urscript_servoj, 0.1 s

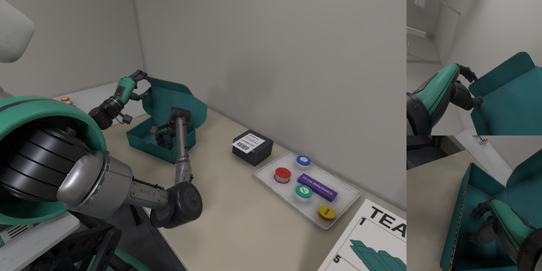R joints 41 25 -36 96 60 -77 -36, 497 -44 17, 1 0 -100, 27 96 0, 40, tips 15 19 124, 23 73 125, 6 74 125, -10 41 64, -21 39 58. L joints 37 34 -57 125 -59 -64 80, 541 57 255, 95 -1 -31, -31 0 -95, 46, tips 15 -19 124, 23 -77 125, 7 -82 124, -10 -40 64, -21 -38 58. Torso joints 221. Base. Camera -36 -558 576, 70 43 -57, 51 -86 -2
servoj([0.7069, 0.4321, -0.6368, 1.6748, 1.0510, -1.3369, -0.6340]) # right
rq_move(150) # right
set_thumb([0.015, 0.019, 0.124]) # right
set_index([0.023, 0.073, 0.125]) # right
set_middle([0.006, 0.074, 0.125]) # right
set_ring([-0.010, 0.041, 0.064]) # right
set_little([-0.021, 0.039, 0.058]) # right
servoj([0.6409, 0.5892, -0.9866, 2.1799, -1.0348, -1.1171, 1.3878]) # left
rq_move(134) # left
set_thumb([0.015, -0.019, 0.124]) # left
set_index([0.023, -0.077, 0.125]) # left
set_middle([0.007, -0.082, 0.124]) # left
set_ring([-0.010, -0.040, 0.064]) # left
set_little([-0.021, -0.038, 0.058]) # left
set_torso([0.221])
set_base([0.000, 0.000, 0.0000])

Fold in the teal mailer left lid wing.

servoj([0.6936, 0.4378, -0.6364, 1.6746, 1.0551, -1.3323, -0.6411]) # right
rq_move(146) # right
set_index([0.024, 0.075, 0.126]) # right
set_middle([0.006, 0.075, 0.126]) # right
set_ring([-0.010, 0.041, 0.063]) # right
servoj([0.6494, 0.5885, -0.9901, 2.1899, -0.9909, -1.1242, 1.3502]) # left
rq_move(140) # left
set_thumb([0.015, -0.018, 0.124]) # left
set_index([0.023, -0.077, 0.126]) # left
set_middle([0.006, -0.077, 0.125]) # left
set_ring([-0.010, -0.040, 0.066]) # left
set_little([-0.021, -0.039, 0.059]) # left
set_base([0.000, 0.000, -0.0001])
